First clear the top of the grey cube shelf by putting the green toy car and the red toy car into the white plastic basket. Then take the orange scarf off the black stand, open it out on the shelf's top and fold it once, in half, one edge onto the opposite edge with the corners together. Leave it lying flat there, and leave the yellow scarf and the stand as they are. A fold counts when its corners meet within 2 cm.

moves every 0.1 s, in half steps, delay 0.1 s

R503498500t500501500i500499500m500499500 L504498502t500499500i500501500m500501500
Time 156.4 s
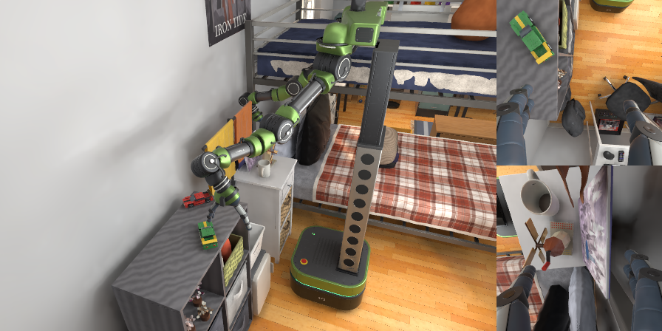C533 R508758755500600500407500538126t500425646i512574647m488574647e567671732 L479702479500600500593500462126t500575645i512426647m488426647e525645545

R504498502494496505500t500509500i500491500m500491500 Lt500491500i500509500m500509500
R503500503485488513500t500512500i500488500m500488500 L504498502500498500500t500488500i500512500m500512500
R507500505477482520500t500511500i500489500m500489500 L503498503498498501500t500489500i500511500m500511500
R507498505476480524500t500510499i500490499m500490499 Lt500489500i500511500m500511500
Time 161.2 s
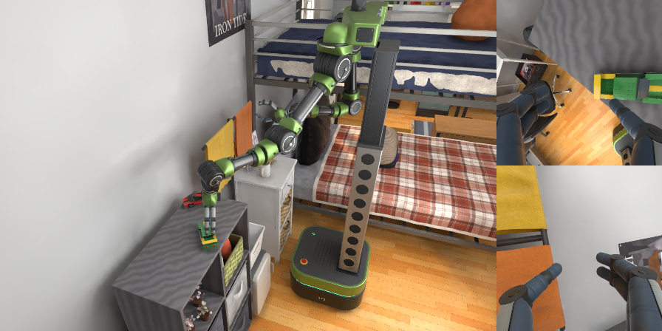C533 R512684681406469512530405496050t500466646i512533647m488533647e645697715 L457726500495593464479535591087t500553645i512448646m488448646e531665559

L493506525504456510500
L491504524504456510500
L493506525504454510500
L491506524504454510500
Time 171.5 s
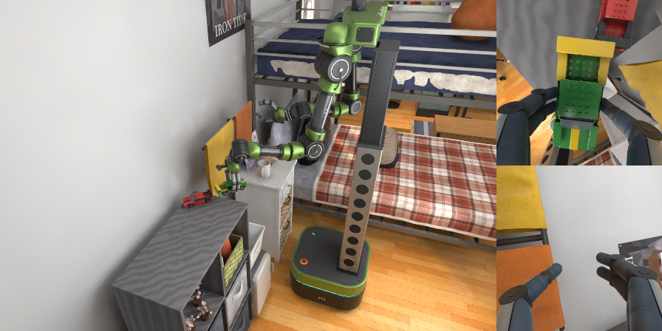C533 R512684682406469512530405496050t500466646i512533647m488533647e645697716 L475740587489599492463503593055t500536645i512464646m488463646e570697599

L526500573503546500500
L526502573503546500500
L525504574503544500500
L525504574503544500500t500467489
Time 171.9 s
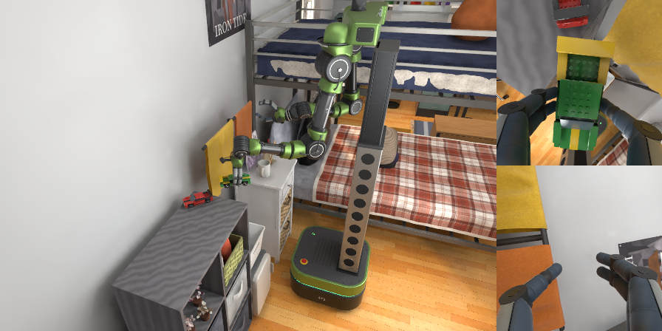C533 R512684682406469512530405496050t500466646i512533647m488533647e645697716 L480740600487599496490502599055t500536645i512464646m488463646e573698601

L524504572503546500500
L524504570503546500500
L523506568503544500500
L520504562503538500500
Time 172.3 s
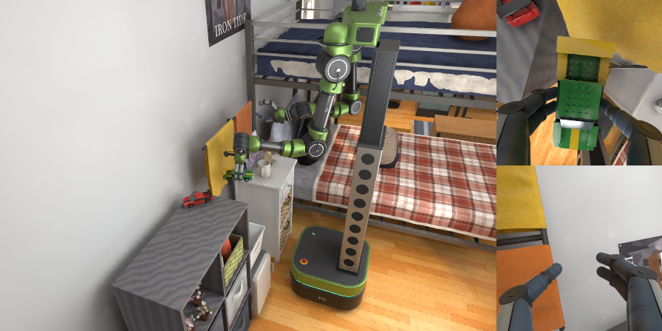C533 R512684682406469512530405496050t500466646i512533647m488533647e645697716 L484741612487599501517501599055t500536645i512464646m488463646e573698603

L518504554501534502500
L514502541501526502500
L511502528501518502500
L506500516
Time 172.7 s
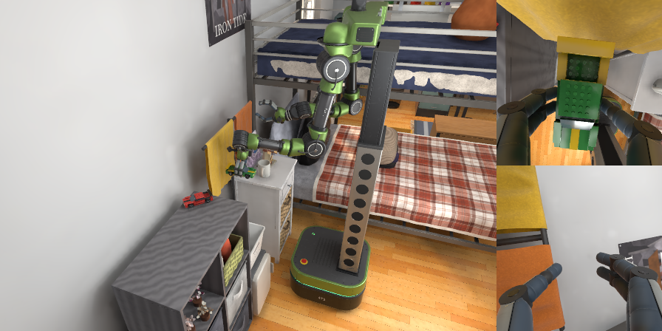C533 R512684682406469512530405496050t500466646i512533647m488533647e645697716 L486742621487599504535501594055t500536645i512464646m488463646e573698604

hold
hold
hold
hold
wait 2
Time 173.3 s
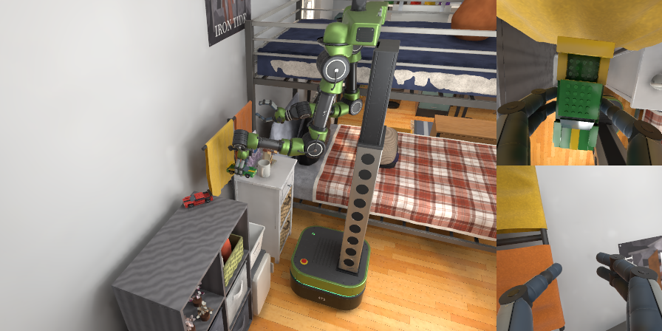C533 R512684682406469512530405496050t500466646i512533647m488533647e645697716 L486743622487599505537500593055t500536645i512464646m488463646e573698604

L502498499
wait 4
R503502500 L503502500
R503508500e499510498 L503508500e497510500
R503516500e499518498 L503516500e497518500
R503524500e499528498 L503524500e497528500
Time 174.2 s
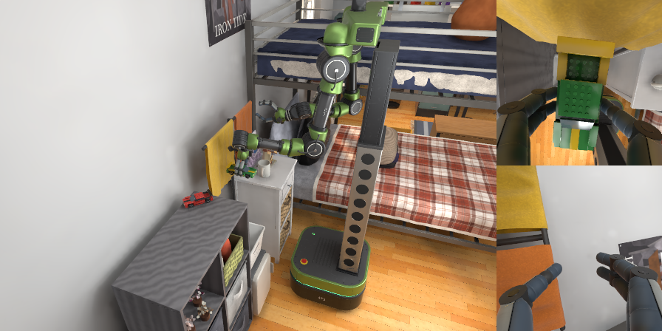C533 R512686682405469512530405496050t500466646i512533647m488533647e645698716 L486744622487599505537500593055t500536645i512464646m488463646e573699604

R503532500e499534498 L503530500e497534500
R503540500e499542498 L503538500e497542500
R503548500e500548500 L503546500e497548500
R503554500e500552500 L503554500e497552500
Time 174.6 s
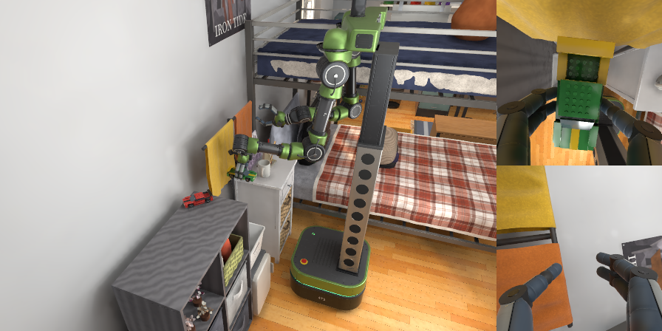C533 R512692682406469512530405496050t500466646i512533647m488533647e645705716 L486751622487599505538500593055t500536645i512464646m488463646e573706604

R503562500e500552500 L503560500e500552500
R503560500e500552500 L503560500e500552500
R503558500e500552500 L503556500e498552501
R503552500e500552500 L501550502e497552500
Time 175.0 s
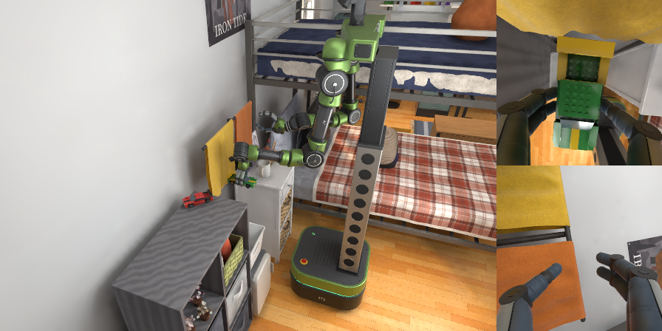C533 R512703682406469512530405496050t500466646i512533647m488533647e645714716 L486761622487599505538500593055t500536645i512464646m488463646e573715604

R503550500e500552500 L501548502e497552500
R503548500e499552498 L501548502e497552500
R503550500e500552500 L503550500e497552500
R503552500e500552500 L503552500e497552500
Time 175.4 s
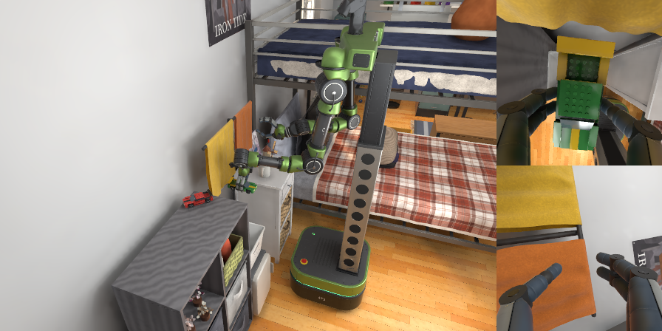C533 R512712682406469512530405496050t500466646i512533647m488533647e645723716 L486770622487599505538500593055t500536645i512464646m488463646e573724604

R503550500e500552500 L502550499e497552500
R503552500e500552500 L502550499e497552500
R503550500e500552500 L502548499e497552500
R503550500e499552498 L503548500e497552500
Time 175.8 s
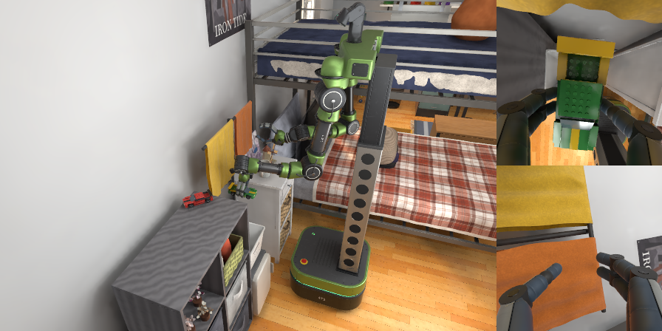C533 R512721682406469512530405496050t500466646i512533647m488533647e645732716 L486779622487599505538500593055t500536645i512464646m488463646e573733604

R503548500e499552498 L503548500e497552500
R503552500e500552500 L503550500e500552500
R503552500e499552498 L503550500e498552501
R503552500e499552498 L503550500e497552500
